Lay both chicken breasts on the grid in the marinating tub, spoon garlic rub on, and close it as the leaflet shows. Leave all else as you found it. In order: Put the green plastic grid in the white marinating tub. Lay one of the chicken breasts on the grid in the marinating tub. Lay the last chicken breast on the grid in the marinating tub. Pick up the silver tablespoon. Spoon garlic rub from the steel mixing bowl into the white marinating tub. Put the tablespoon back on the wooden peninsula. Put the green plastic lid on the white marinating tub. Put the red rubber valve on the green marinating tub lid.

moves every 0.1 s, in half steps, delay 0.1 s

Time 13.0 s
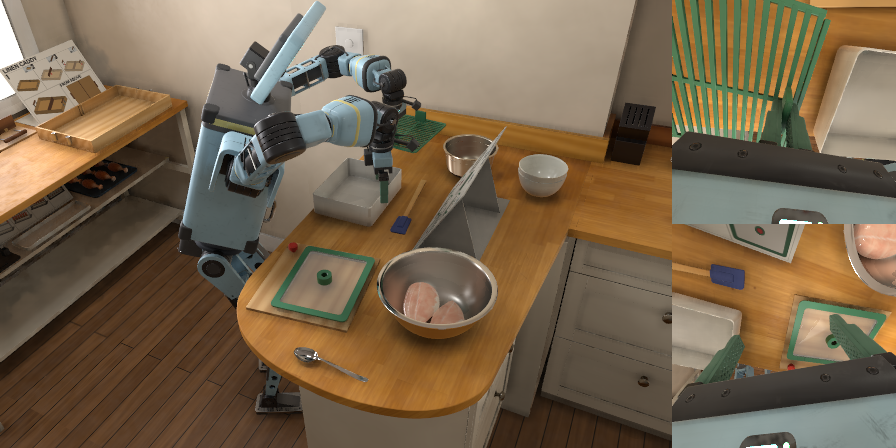C537 R527724588500600499505499400110e469655539 L541748706500600499445500417008e494698767

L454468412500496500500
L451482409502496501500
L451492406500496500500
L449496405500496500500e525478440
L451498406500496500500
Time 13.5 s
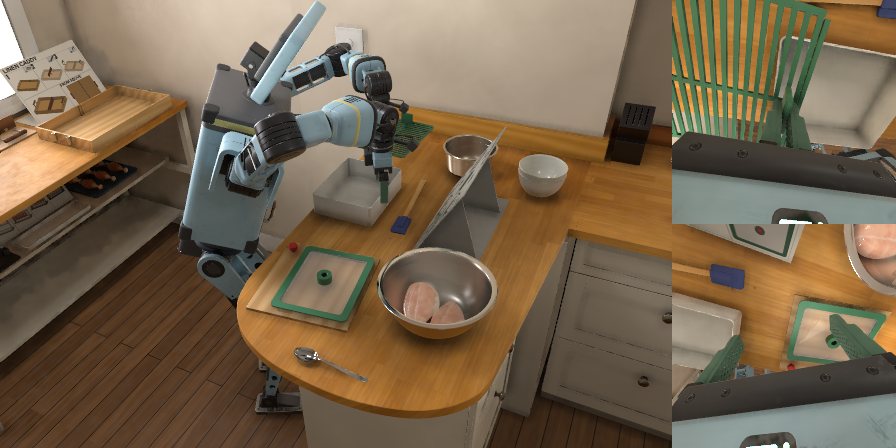C537 R527724588500600499505499400110e469655539 L528741682500600500449500414008e501693753

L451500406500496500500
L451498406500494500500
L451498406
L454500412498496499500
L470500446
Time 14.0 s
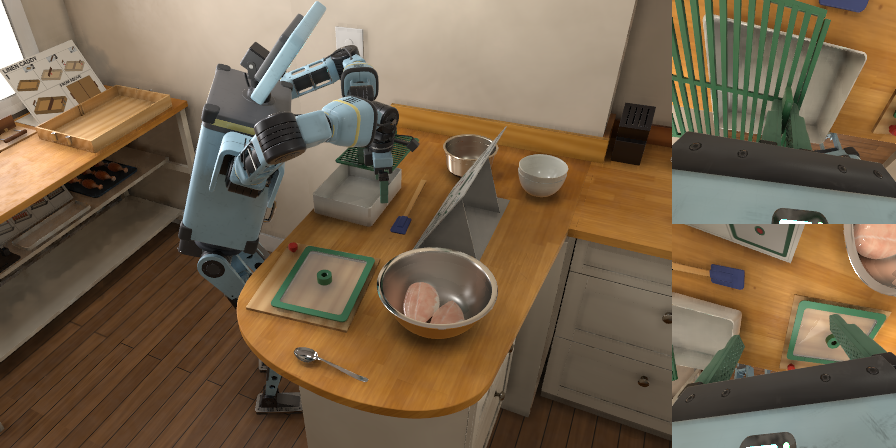C537 R527724588500600499505499400110e469655539 L515741656500600501453500412008e506688732

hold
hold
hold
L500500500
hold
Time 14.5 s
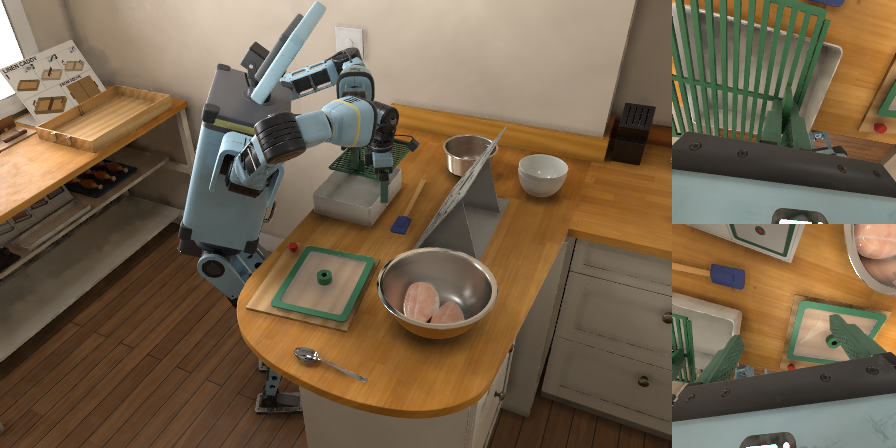C537 R527724588500600499505499400110e469655539 L511741649500600500454500411008e507688726

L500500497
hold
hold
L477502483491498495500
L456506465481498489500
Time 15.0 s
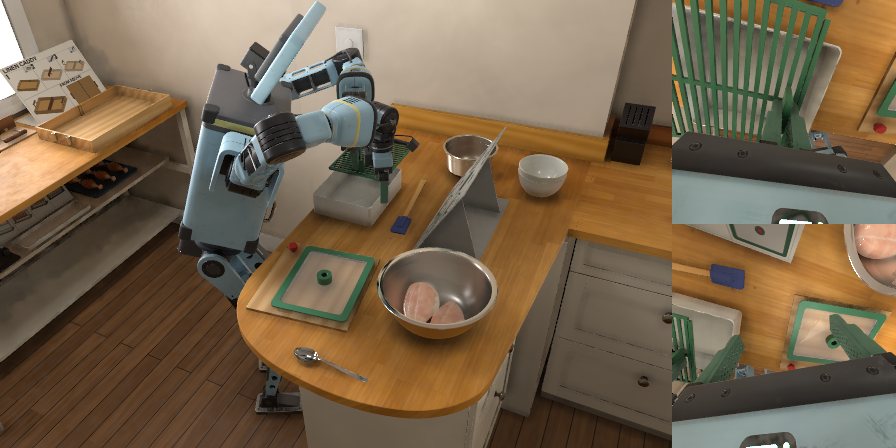C537 R527724588500600500505499400110e469655539 L511741649500600500454500411008e507688726

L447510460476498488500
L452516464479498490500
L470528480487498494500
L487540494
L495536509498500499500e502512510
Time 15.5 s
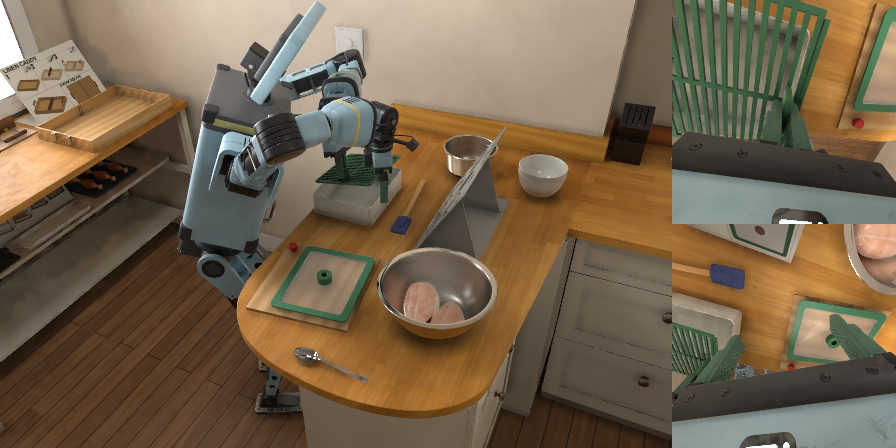C537 R527724588500600500505500400110e469655539 L499745640509598483455489411008e508689726

L494530516e500506513
L495538512503500500500
L496554502506500502500
L500562494513500506500
L502562491516500509500
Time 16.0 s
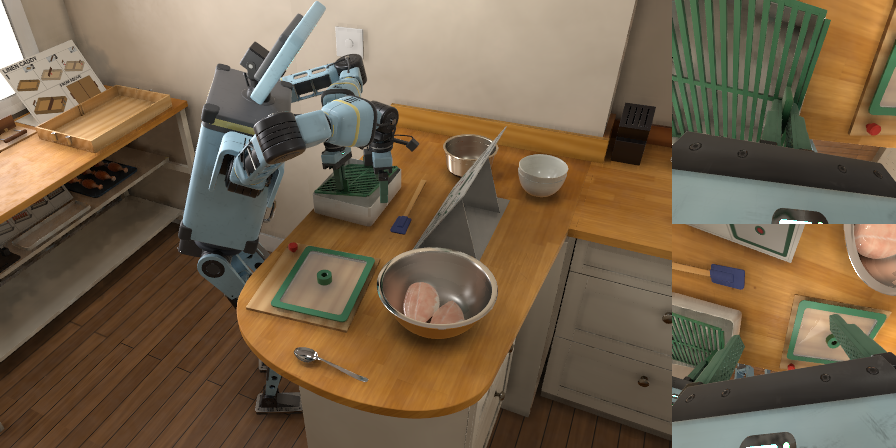C537 R527724588500600500505499400110e469655539 L498757642509598483455489411008e509694726

L502560491518500510500
L502558494519502508500
L501552496515502507500
L500540497509500505500
L500522500
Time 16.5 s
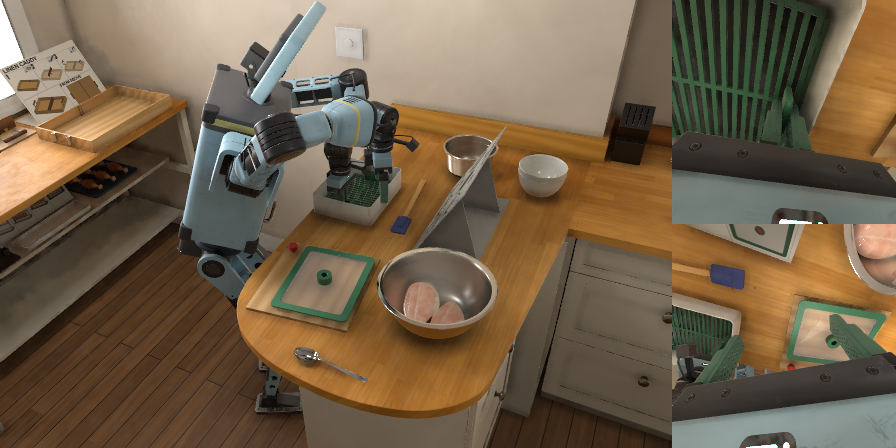C537 R527724588500600499505499400110e469655539 L499773640500600499455499411008e511703715

hold
hold
hold
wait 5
L502500501500500500514
L502500501500500500511
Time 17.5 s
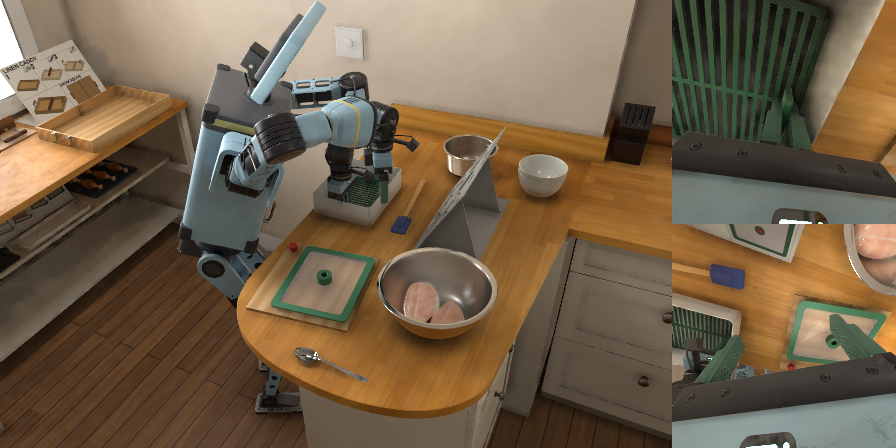C537 R527724588500600500505500400110e469655539 L499776640500600501455500411008e511705714

hold
hold
L498480499
L500444500
L501420508
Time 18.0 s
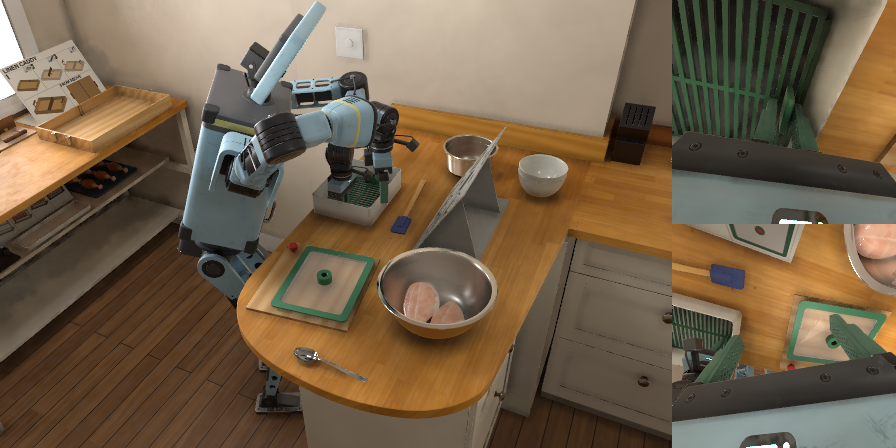C537 R527725588500600500505500400110e469655539 L499774640500600501455500411019e511704714

L502416520
L504428542
L506448573e488468576
L508466596e483478598
L509474601e476486606
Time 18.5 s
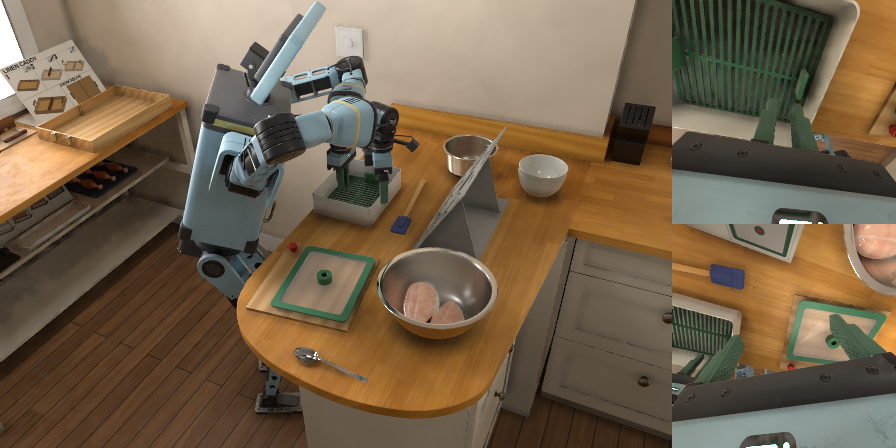C537 R527724587500600500505500400110e469655539 L499755650500600500455500411019e509693726

L509474601e469492605
L509474601e460490603
L507474600
L507474600
L509474601
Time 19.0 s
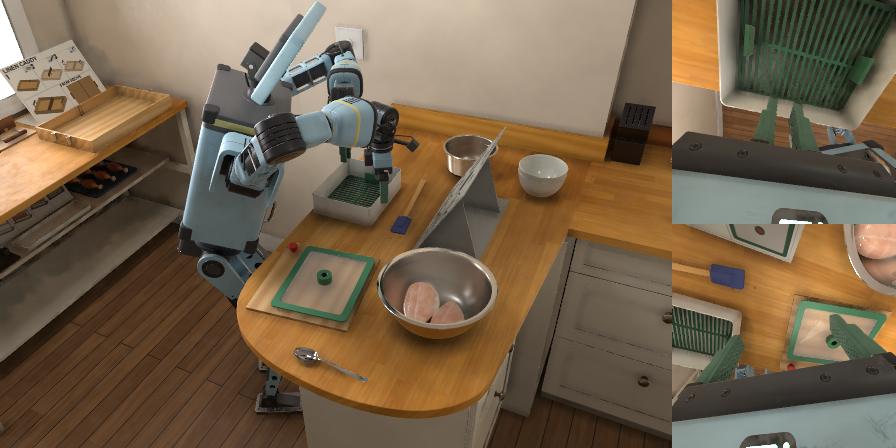C537 R527725588500600500505500400110e469655539 L502748678500600500455500411019e499690755

L509474601
L509474601
L509474601
L509474601e423506566
L509474601
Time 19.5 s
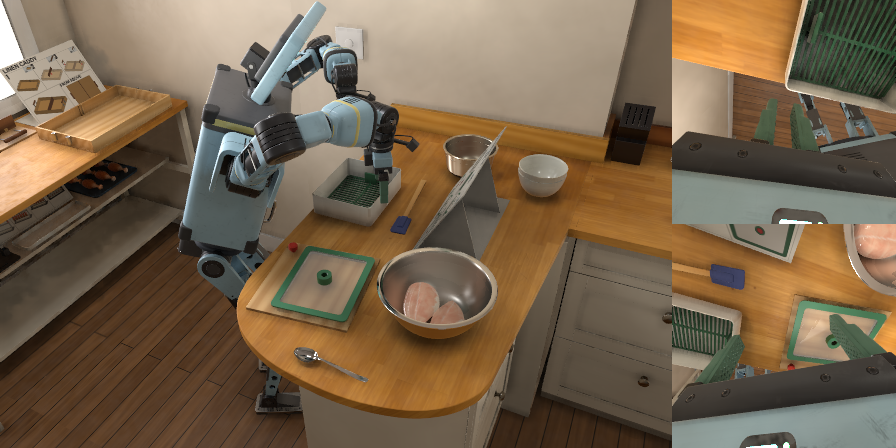C537 R527724588500600500505500400110e469655539 L504740706500600500455499411019e481693779

L505480578
L503492537
L502498507
hold
hold
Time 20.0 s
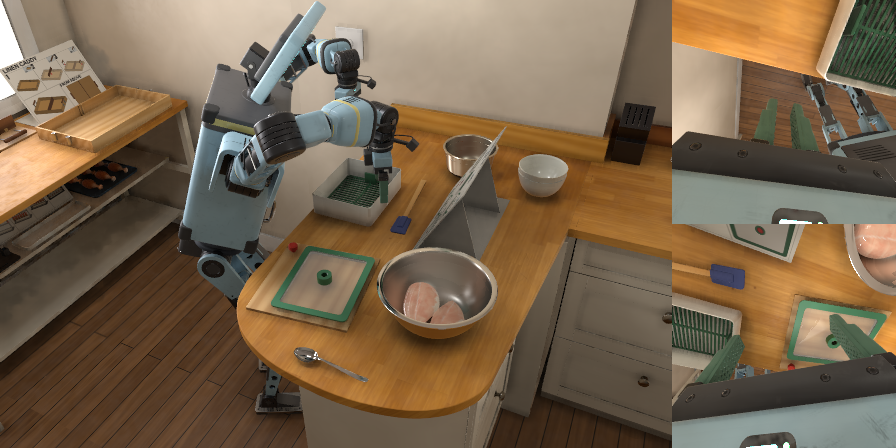C537 R527724588500600500505500400110e469655539 L505736722500600500455500411019e469695788

hold
hold
R501500498
R502498494
R502494488500502497500
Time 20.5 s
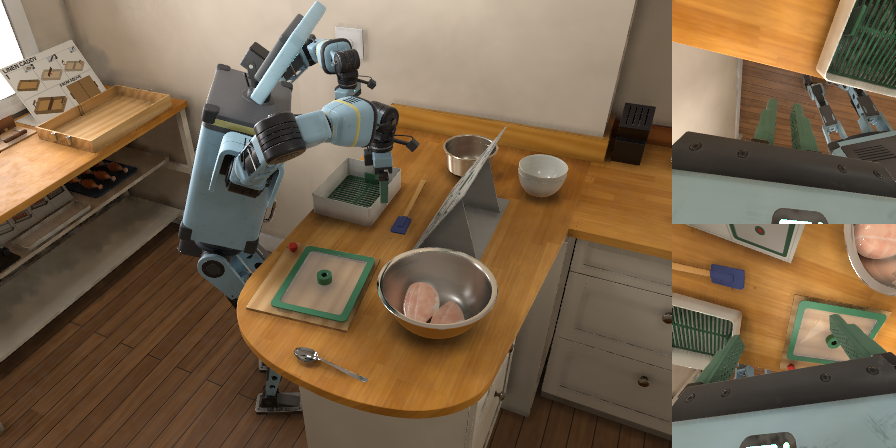C537 R527724588500600499505499400110e469655539 L505736722500600500455500411019e469695788

R503492481
R505488475500502497500e482496493
R506486468498504496500e480494493
R505484463500504494500e476498488
R505482457500504494500e472500484
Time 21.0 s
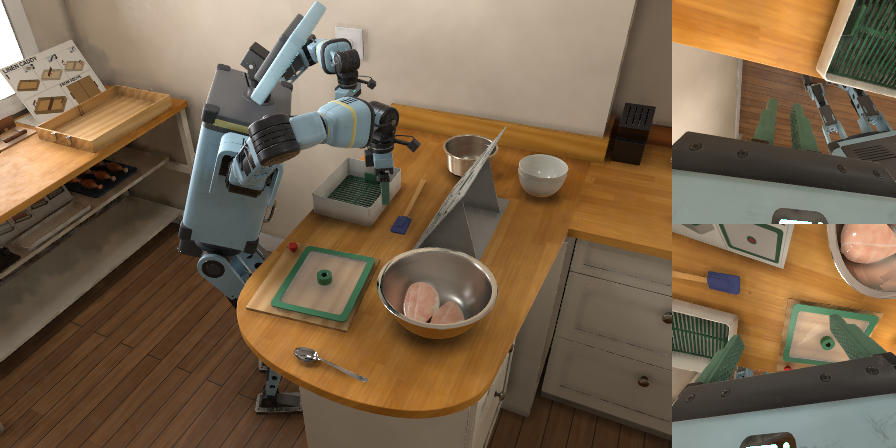C537 R528722582503600499503499400110e465655537 L505736722500600500455500411019e469695788

R504480451500504494500e469502484
R503480447501506493500e466504482
R502478442499506492500e463506479
R500476438499506492500e461508478
R496480434501506493500e461512478
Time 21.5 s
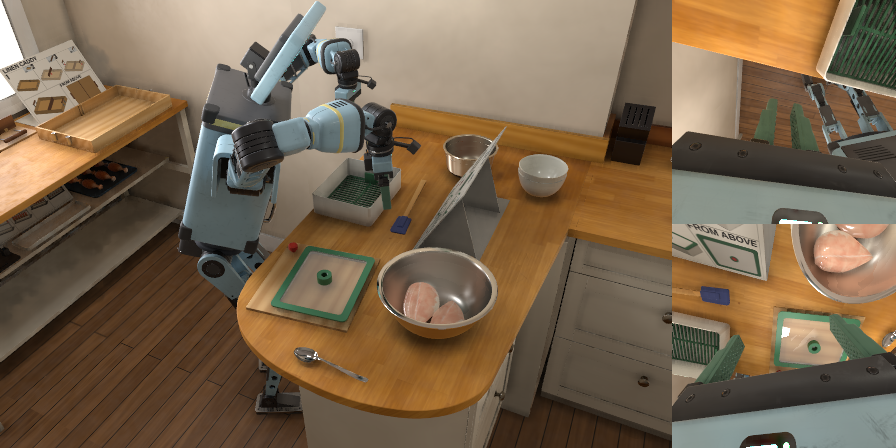C537 R529716568510600499498499400110e456656532 L505736722500600500455500411019e469695788

R494482430501506493500e458514478
R491482427501506493500e457516477
R487484426502506494500e455520475
R484490426504504493500e457526474
R482496425505504494500e458532472
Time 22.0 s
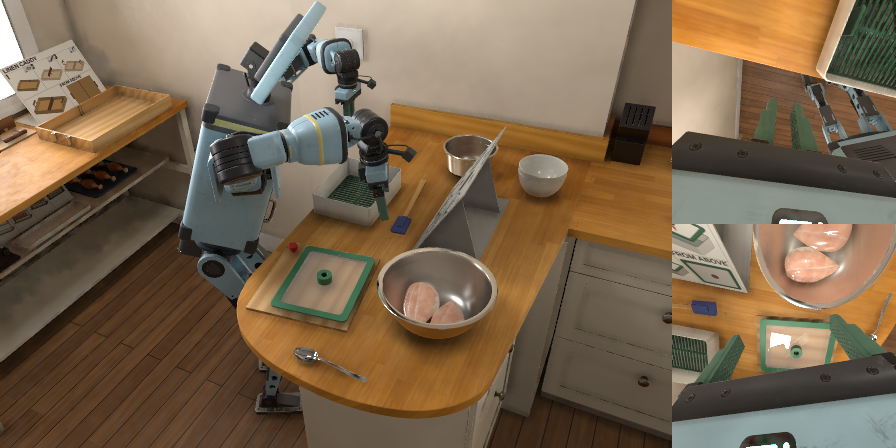C537 R527711549516599500493502400110e444661525 L505736722500600500455500411019e469695788

R481498426505504494500e461534475
R480504431505502494500e463536476
R479512435505500497500e467540477
R480518436505498497500
R479524441508496496500
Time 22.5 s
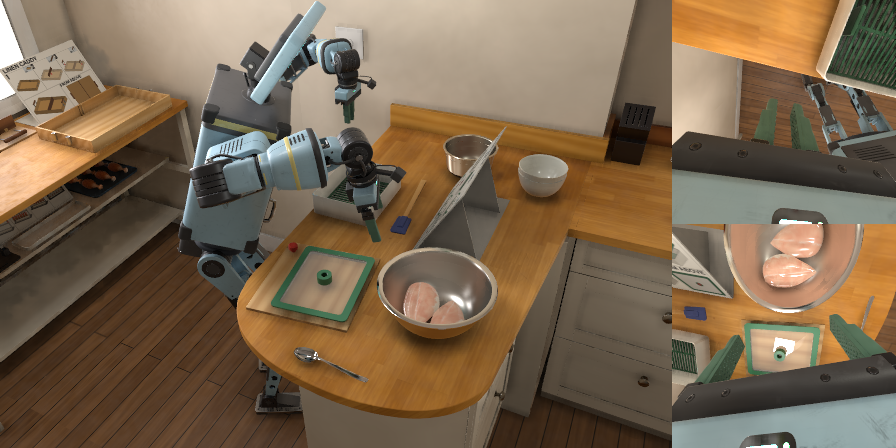C537 R521712529522597506491508401110e433671518 L505736722500600500455500411019e469695788

R481528448508496496500e478550479
R486534454507494498500e486552480
R490538463507492498500e493554481
R493540468507490498500e499554483
R498542475507486498500e504552485
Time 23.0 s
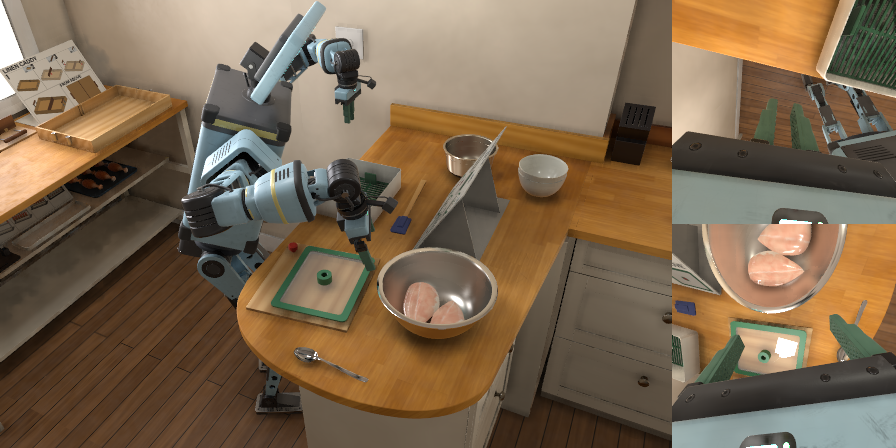C537 R517720516525596515497516401110e428685512 L505736722500600500455500411019e469695788

R504542483507484498500e510548488
R509540489506484500500e517550489
R512540495504482501500e523548491
R517538499503480500500e526542494
R520536504501478498500e529534496
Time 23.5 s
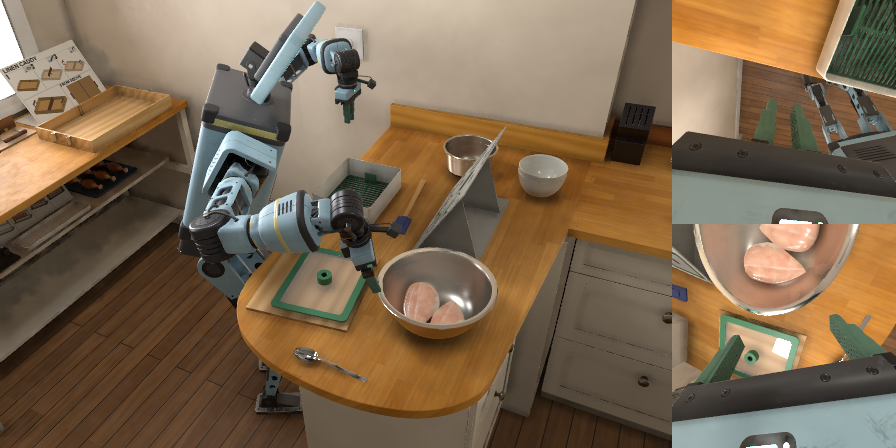C537 R518731511523594524512522403110e431699509 L505736722500600500455500411019e469695788

R522528508501478498500e531530497
R525526511500478500500e535528498
R527518512498476499500e535520498
R527516515497476497500e536514501
R527510515496476499500
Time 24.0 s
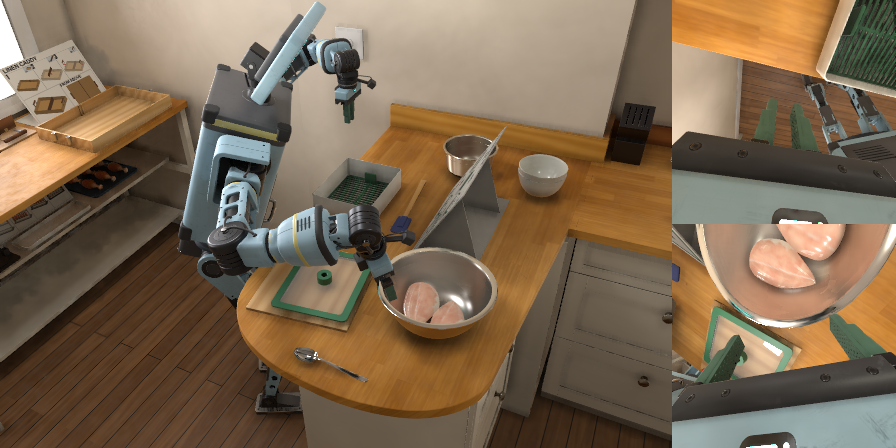C537 R524739513518594530533523408110e441707508 L505736722500600500455500411019e469695788

R528508513494478500500
R528502513493478499500e539502504
R525498511491478498500e535498506
R523492509491480498500e532498506
R522492508490482499500
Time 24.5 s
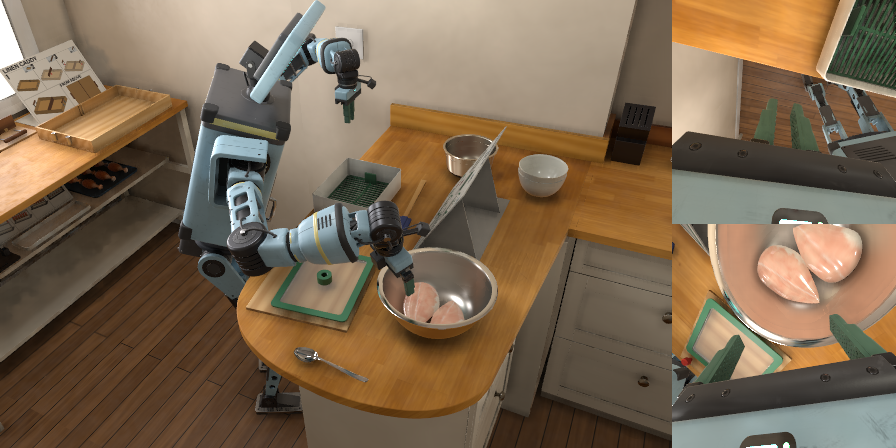C537 R532740517513595528553517417110e451709509 L505736722500600500455500411019e468694788

R522486505490482499500e532494506
R520486504490482499500e525480505
R519482503488484498500e518468507 Le502500501
R514480502490486499500e516472506
R511482499490488499500e516480506 Le502502501
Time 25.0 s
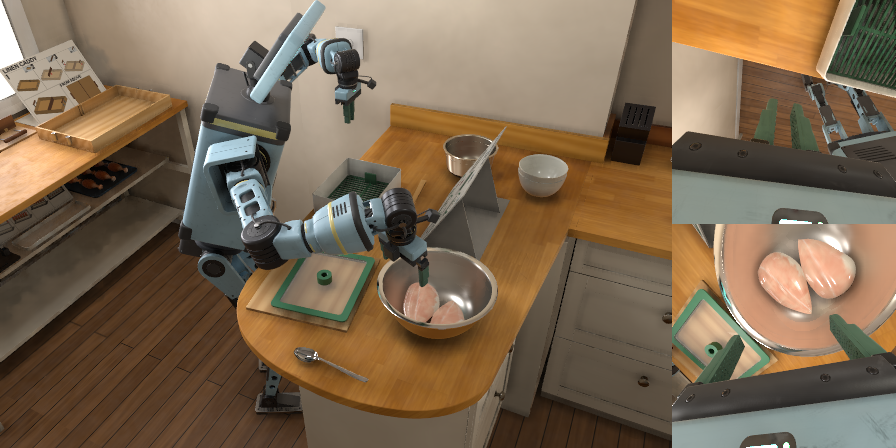C537 R538737518509598520566509426110e459705511 L505736722500600500455500411019e469694788

R511484499490490499500e516486506 L500502500500500500500
R510480498490490499500e513484506 Le502500501
R507482498492492501500e511482509
R505484497494494500500e509488505
R505486497494494500500e508488506
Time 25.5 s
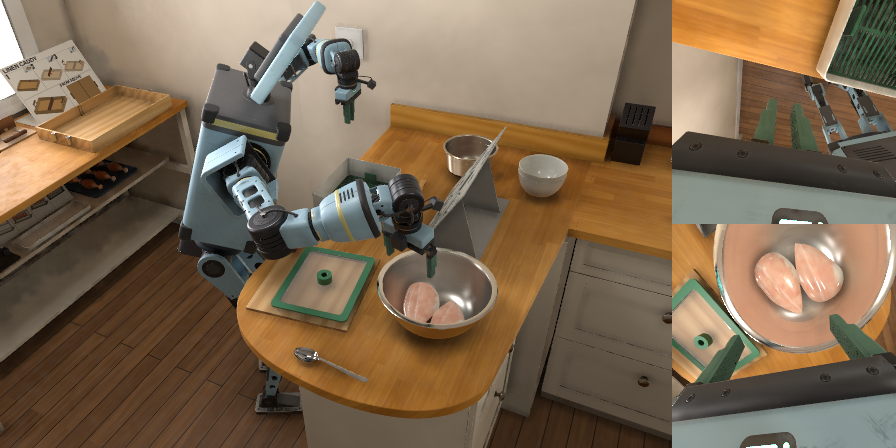C537 R540732518507599512573503432110e463700513 L505736722500600500455500411019e469695788

R504490495494494500500e505490504
R503490497496496499500e503492503
R503492500e502494501
R502496501498498499500e502496501
hold
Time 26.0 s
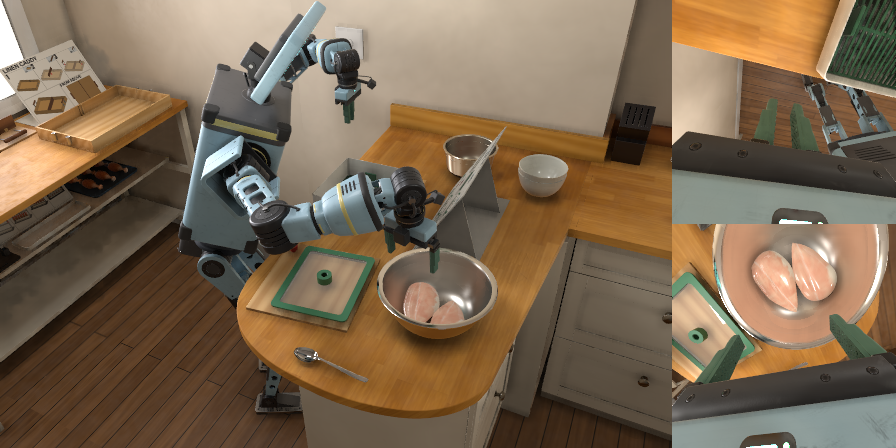C537 R541729517507599509576500435110e464698514 L505736722500600500455500411019e469695788

hold
hold
hold
R524526499499500502480
R548550502
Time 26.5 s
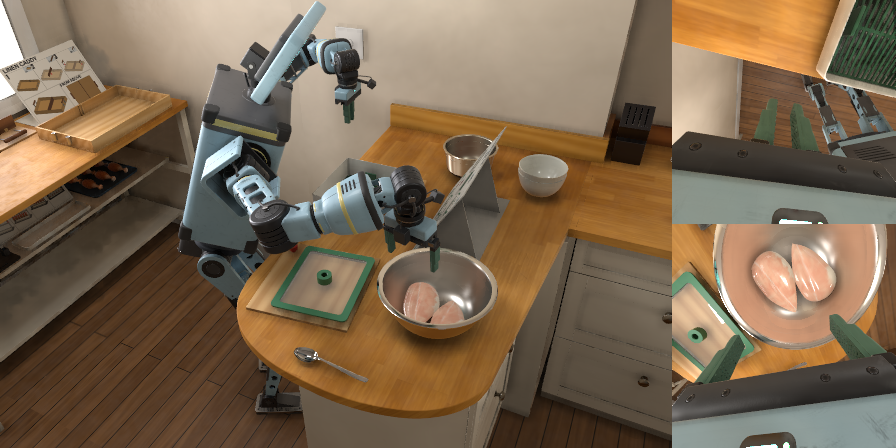C537 R541729517507599508577500436110e464697514 L505736722500600500455500411019e469695788

R557560504
R554554504500502500500
R533534502
hold
hold
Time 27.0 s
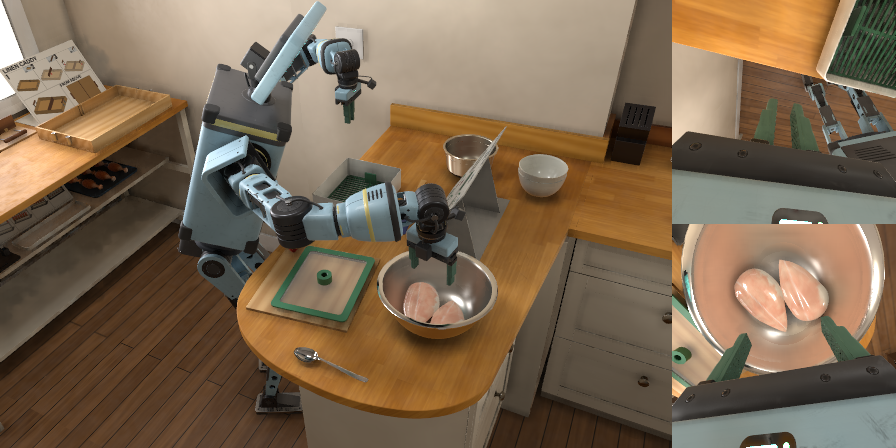C537 R554742518506600508576501435090e474698519 L505736722500600500455500411019e469695788

hold
R504514498493486499508
R510528498487474500500
R510534498484470500500
R508532496484470500500
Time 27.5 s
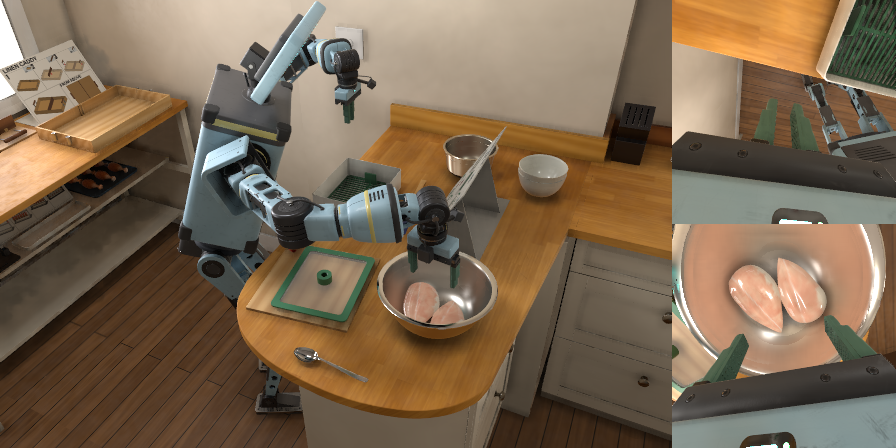C537 R555744517506600504582497443098e475699519 L505736722500600500455500411019e469695788

R508532496484470500500
R508532496484468500500e506500502
R510532498484468500500
R510532498484470500500
R510534495484470500500
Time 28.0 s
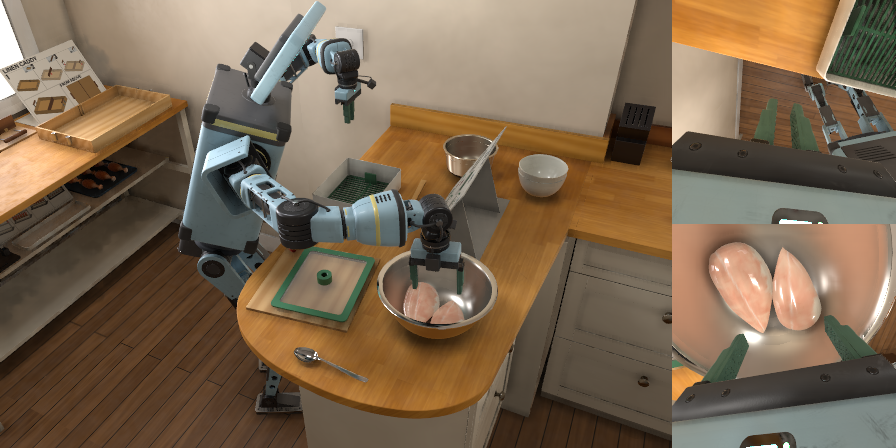C537 R557753516506599490595491471098e476700520 L505736722500600500455500411019e469695788

R511532496484470500500
R511534496484470500500
R511536496484470500500
R511546493487472500500
R513556490487476500500
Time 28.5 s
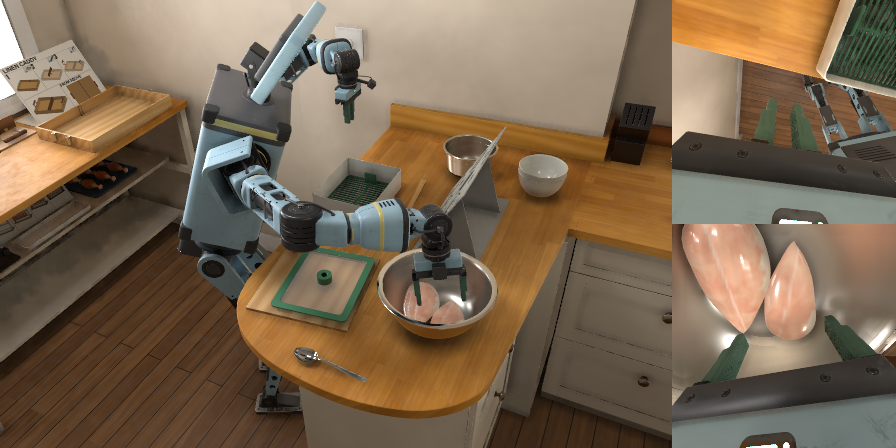C537 R560763515510597478599490501098e478702520 L505736722500600500455500411019e469695788

R513564485493486499500e510514506
R510560485498494499500
R506544487
R502526494500500500487
R498510499507502504500
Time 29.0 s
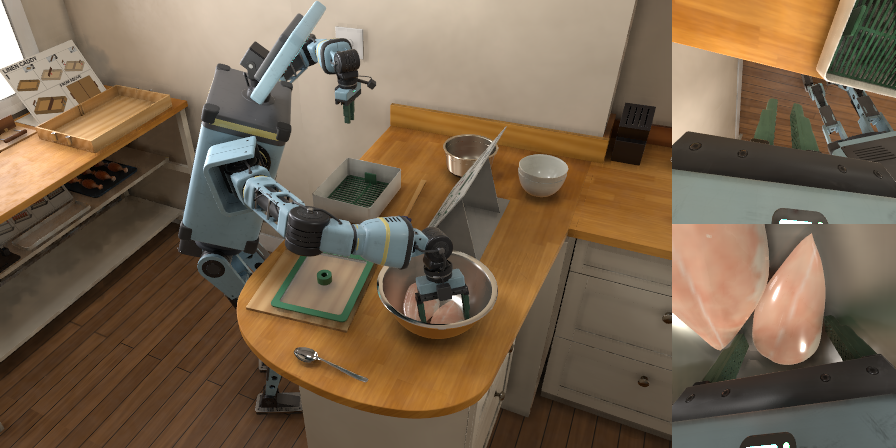C537 R563778512513596474599490514098e480707522 L505736722500600500455500411019e469695788

R493512499514502509500
R494508500516502509500
R490510502518502510490
R487512502518502513490
R486510504518500513490
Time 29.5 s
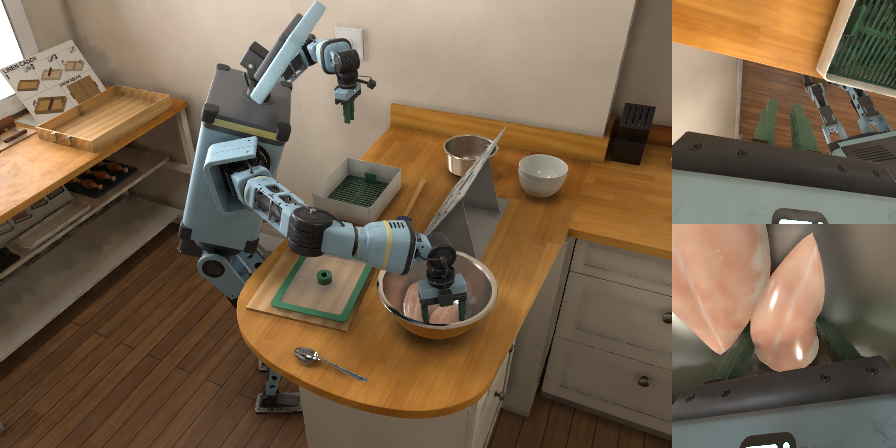C537 R562780512508599485599494512076e482708523 L505736722500600500455500411019e469695788

R482510506517500511490
R483508504516500509490
R485506503512500508490
R492500501503500505490
R497494500500500503490
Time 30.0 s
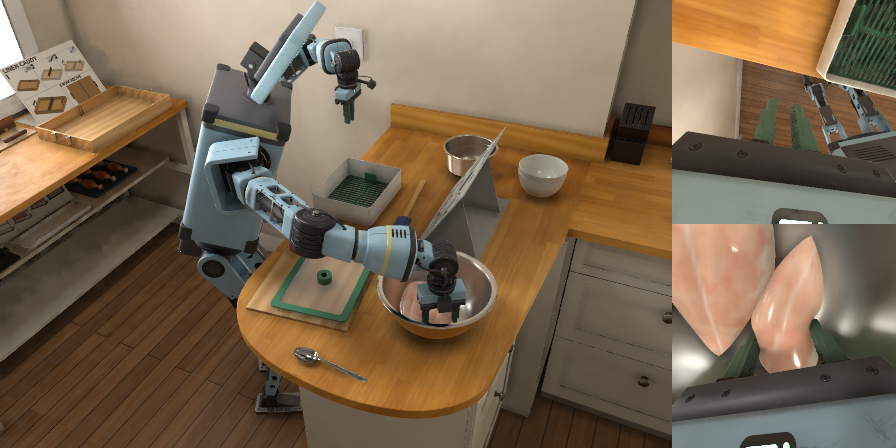C537 R559780513501600500599499511062e483710523 L505736722500600500455500411019e469695788

R497492500500500503490
R499492502502500501490
R500494503500500500490
R499498502500500500490
R499498502500500500490
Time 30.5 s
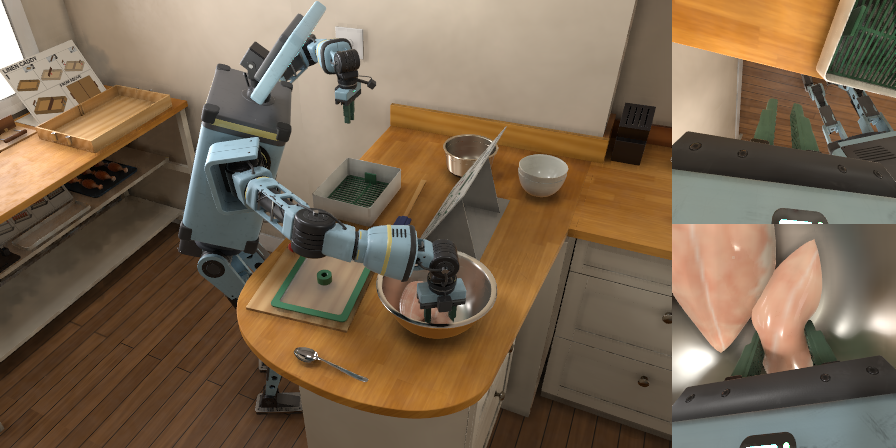C537 R559779513500600500599500511048e483709523 L505736721500600500455500411019e469695788

hold
hold
hold
R499474502502498501494
R499448502
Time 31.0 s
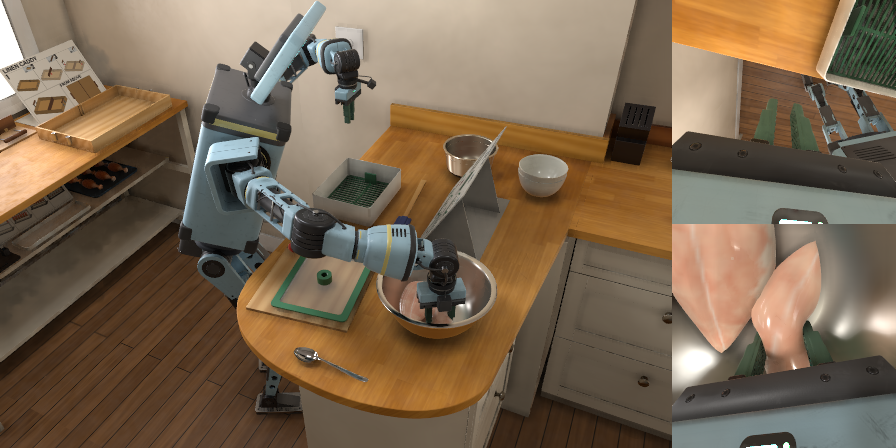C537 R558779513500600500599500511042e483709523 L505736722500600500455500411019e469695788

R499428504500500500500e490468497
R498420509e494464498
R498414512
R497420510
R498450506
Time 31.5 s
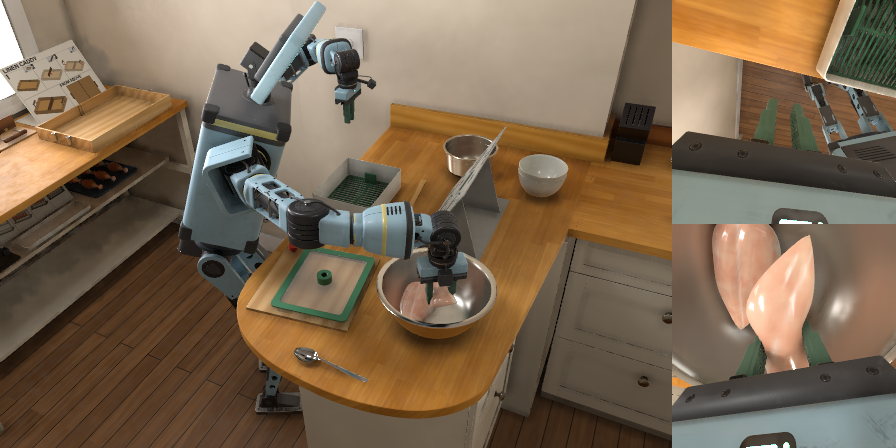C537 R558758515500600500599500511041e481702523 L505736722500600500455500411019e469695788

hold
R502498501500502500500
R502500501
hold
R500492500
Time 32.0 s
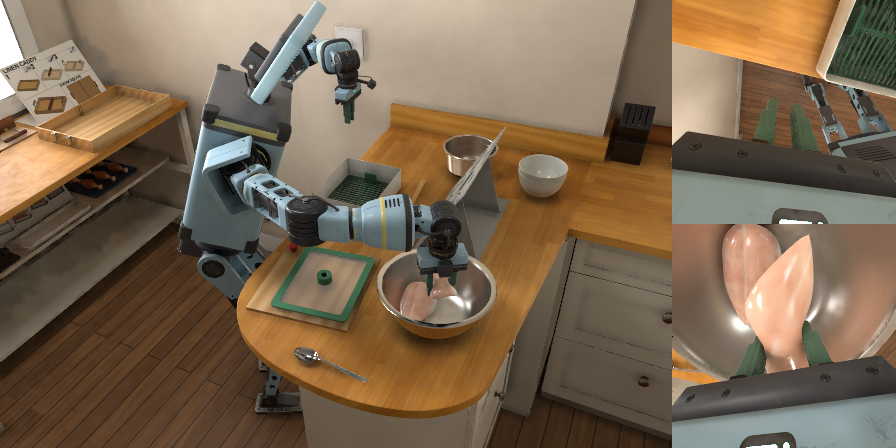C537 R558754516500600500600500510041e481700523 L505736722500600500455500411019e469695788

R500456500
R499418504
R492414525
R486432548500502500500e490470499 Le500498500
R478462573500504503500e483480496
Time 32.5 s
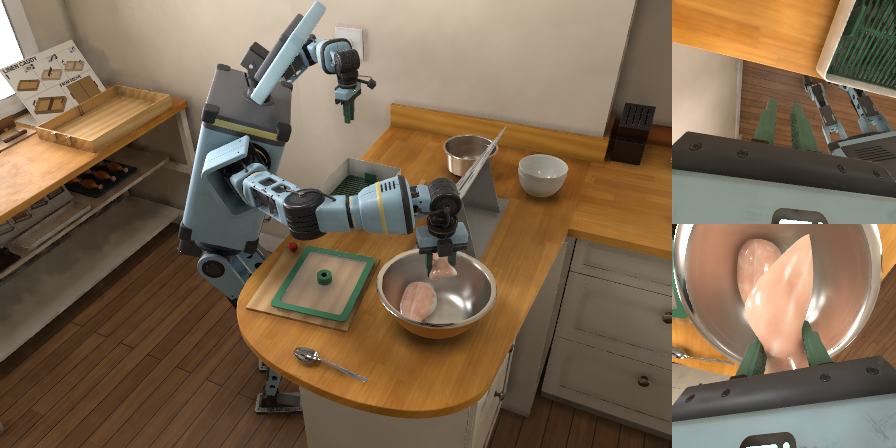C537 R557739519500600500600500510041e481696523 L505736722500600500455500411019e469695788

R472484592e481492492
R469498599502502501500e485502490
R470498600502504501500e493498496
R470500600502504501500e499492502
R469500602
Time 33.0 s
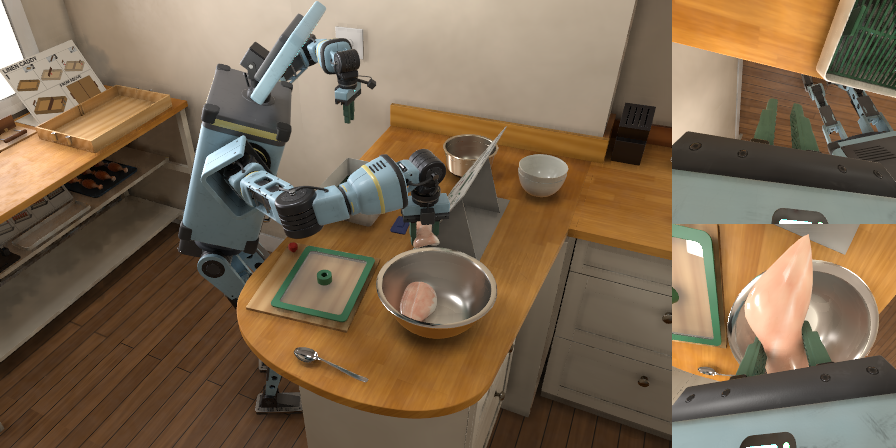C537 R550735544500600499600500506041e477693522 L505736722500600500455500411019e469695788

R470500600502504501500
R470500600
R470500600500504500500
R470498600e525482523
R470500600502502501500e528476529
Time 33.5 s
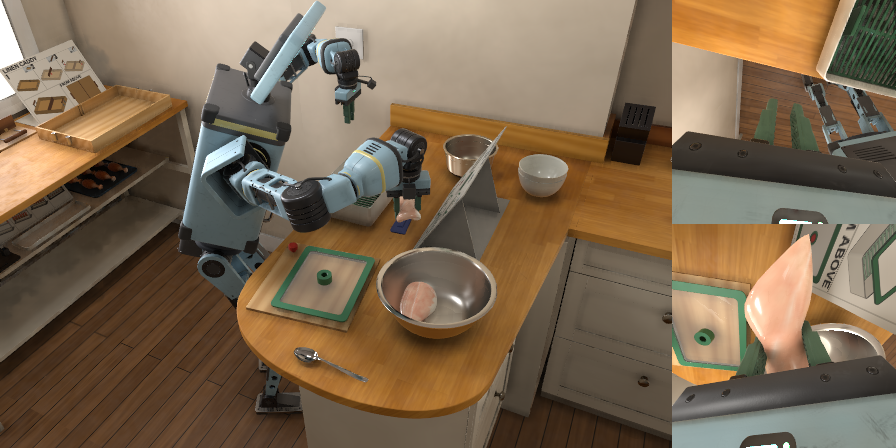C537 R542736572500600499600500503041e481691524 L505736722500600500455500411019e469695788

R471498599502504501500e533480533
R471498599e534480537
R471502599502502501500e536476544
R470502600502504501500
R470502600
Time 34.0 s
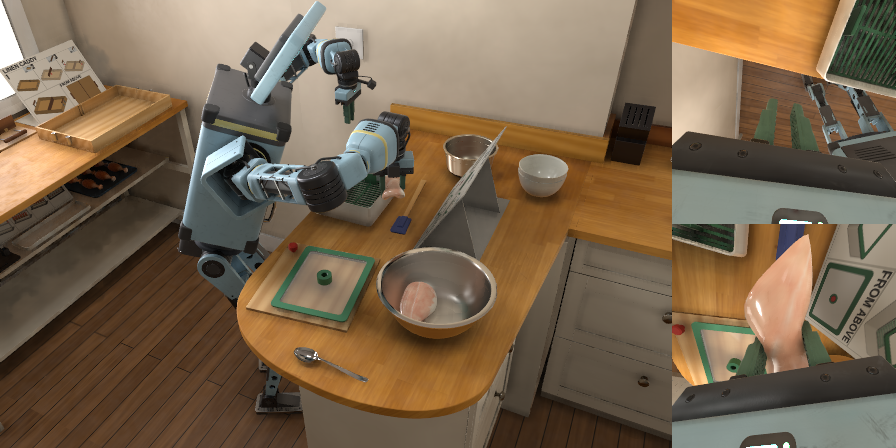C537 R534736600500600500600500500041e490685534 L505736722500600500455500411019e469695788

R470506600500502500500
R471508599500504500500e539482565
R471512599e536478569
R470514598500502500500e534484571
R470514598501504498500e532486580
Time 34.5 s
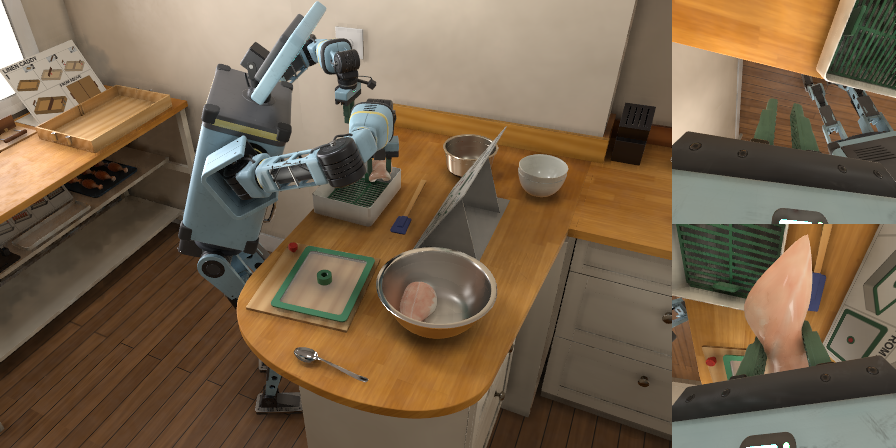C537 R526738627500600499600500497041e502680552 L505736722500600500455500411019e469695788

R473518597502504501500e531494581
R473516597502504501500e527496586
R472516592e520494582
R482510555e511500552
R494502516e503500515
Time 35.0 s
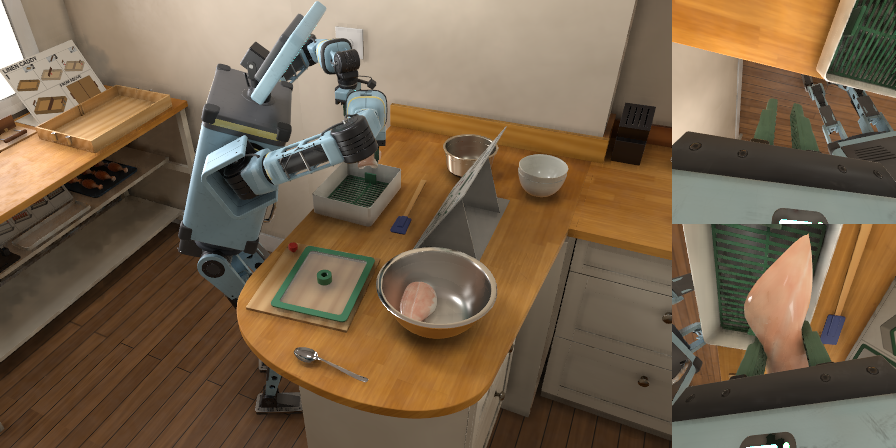C537 R519743653500600499600500494041e509677575 L505736722500600500455500411019e469695788

R501498498
hold
hold
hold
R501530498
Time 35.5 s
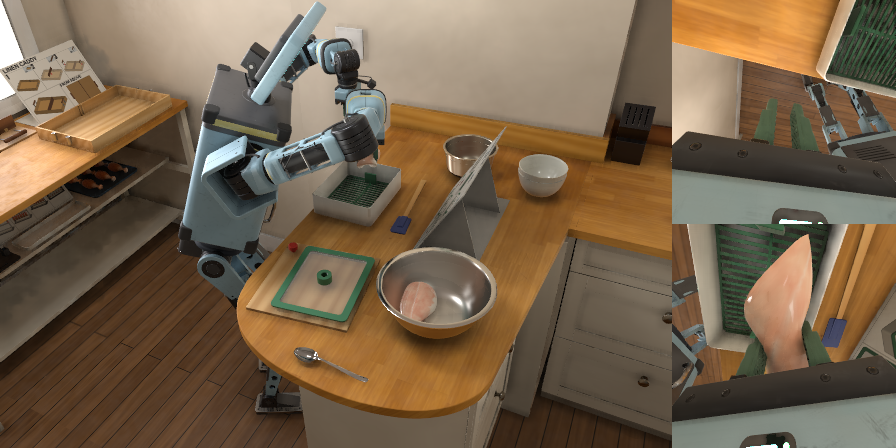C537 R519743653500600500600500494041e510677577 L505736722500600500455500411019e469695788

R503562497
R503576500
R503574500
R501572498e510528506
R501568496500502500500e509528508
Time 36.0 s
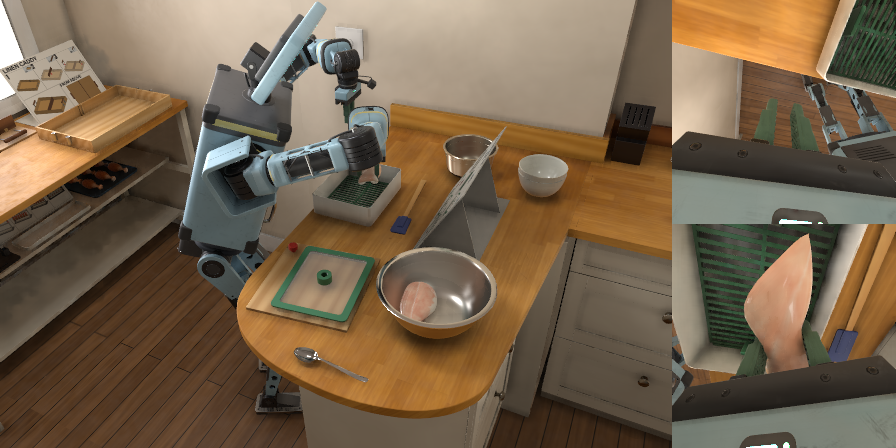C537 R519760653499600500600501494041e513685578 L505736722500600500455500411019e469695788

R500558494
R496552492
R495548490
R495542490
R497524495
